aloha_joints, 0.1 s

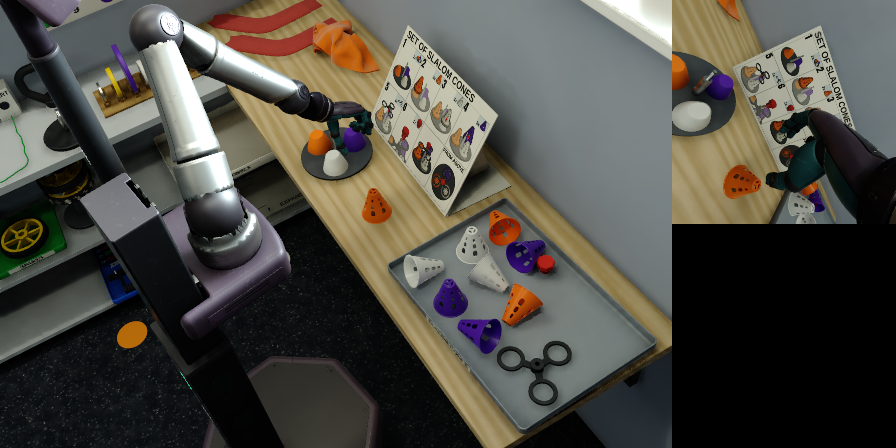R joints -68 41 -47 121 -4 -2 21, 485 141 190, 7 -31 -95, 97 23 0, 66, tips 15 6 124, 24 87 126, 7 86 125, -10 40 66, -22 39 59. Torso joints 782. Base. Camera -191 -992 1434, 29 58 -76, 79 -60 -16
[-1.188, 0.711, -0.821, 2.117, -0.064, -0.043, 0.374, 0.69, 0.015, 0.006, 0.124, 0.024, 0.087, 0.126, 0.007, 0.086, 0.125, -0.010, 0.040, 0.066, -0.022, 0.039, 0.059, 0.782, 0.000, 0.000, 0.000]

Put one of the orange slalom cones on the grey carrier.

[-1.084, 0.692, -0.745, 2.150, -0.098, -0.120, 0.355, 0.72, 0.015, 0.005, 0.125, 0.024, 0.089, 0.125, 0.007, 0.089, 0.125, -0.010, 0.040, 0.066, -0.021, 0.039, 0.060, 0.782, 0.000, 0.000, 0.000]
